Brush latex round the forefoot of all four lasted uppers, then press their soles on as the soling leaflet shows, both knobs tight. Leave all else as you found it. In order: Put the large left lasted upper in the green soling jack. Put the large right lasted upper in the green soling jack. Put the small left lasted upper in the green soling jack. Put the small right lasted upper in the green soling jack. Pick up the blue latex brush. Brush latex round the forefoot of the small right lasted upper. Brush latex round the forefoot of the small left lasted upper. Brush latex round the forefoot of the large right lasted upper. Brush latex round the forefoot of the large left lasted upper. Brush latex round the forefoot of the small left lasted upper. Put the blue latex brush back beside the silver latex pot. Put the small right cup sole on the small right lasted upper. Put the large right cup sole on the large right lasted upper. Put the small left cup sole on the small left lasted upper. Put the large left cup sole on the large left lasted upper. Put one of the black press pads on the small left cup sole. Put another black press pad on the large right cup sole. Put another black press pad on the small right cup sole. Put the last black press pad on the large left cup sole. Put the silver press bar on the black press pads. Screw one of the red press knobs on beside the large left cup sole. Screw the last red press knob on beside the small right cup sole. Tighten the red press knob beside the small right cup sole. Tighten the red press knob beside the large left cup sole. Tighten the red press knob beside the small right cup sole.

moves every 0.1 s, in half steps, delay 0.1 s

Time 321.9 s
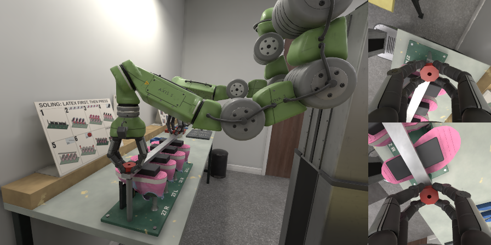C511 R493561477501600500423501564013t518484645i518513645m482515646r482486645e565500450 L464560364500600500400500491013t519514646i518484645m482486646r482515646e537518350

R503496499500518500500 Li504530484m504529485r504469483
R503496499500518500500 Li504530484m504529485r504469483
R503496499500518500500 Li504530484m504529485r504469483
R503496499500520500500 Li504530484m504529484r504469483
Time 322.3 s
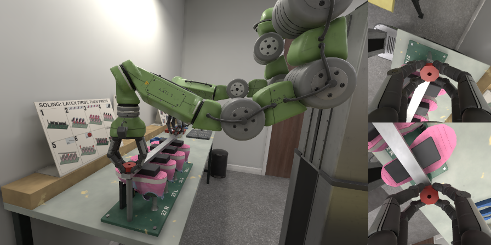C511 R493561477500600500429500570013t518484645i518513645m482515646r482487645e565499450 L464560364500600500400500491013t519514646i518484645m482486646r482515646e537518350

R503496499500520500500 Li504530484m504529485r504469483
R503496499500520500500 Li504530484m504529485r504469483
R503496499500520500500 Li504530484m504529485r504469483
R503496499500528500500 Li504530484m504529485r504469483
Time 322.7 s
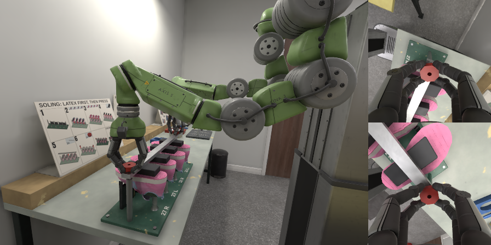C511 R493561477501600500437501577013t518484645i518513645m482515646r482487645e565499450 L464560364500600500400500491013t519514646i518484645m482486646r482515646e537518350

R503496499500536500500 Li504530484m504529485r504469483
R503496499500536500500 Li504530484m504529485r504469483
R503496499500528500500 Li504530484m504529485r504469483
R501496498502522501500 Li504530484m504529485r504469483
